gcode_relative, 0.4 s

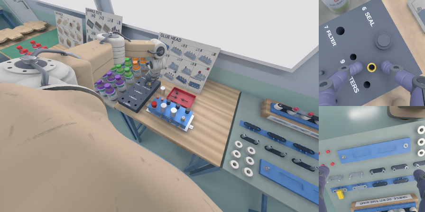R 452 -432 275, 0 0 -100, 0 100 0, 126, tips 0 -74 146, 0 74 147. L 441 505 18, 9 42 -91, 98 -21 0, 28, tips 0 23 146, 0 -22 147. Base. Head 44 55. Camera 69 51 577, 41 40 -82, 70 -72 0

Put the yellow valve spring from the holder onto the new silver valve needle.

T2 G91 G1 X-0.8 Y-1.4 Z-0.2 A0.0 B0.0 C0.0 S28.0
